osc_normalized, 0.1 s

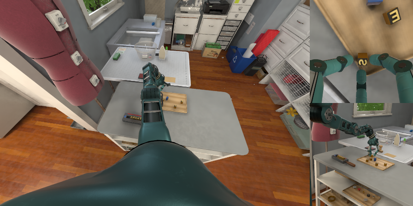R 683 68 772, 0 1 -100, -52 85 1, 29, tips 0 -26 152, 22 13 153, -15 9 153. Base. Camera 102 10 1415, 57 8 -82, 14 -99 0

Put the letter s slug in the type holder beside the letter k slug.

[0.000, 0.006, -0.006, 0.000, 0.000, 0.000, 0.60, 0.000, 0.000, 0.000, 0.000, 0.000, 0.000, 0.000, 0.000, 0.000, 0.000, 0.000, 0.000]
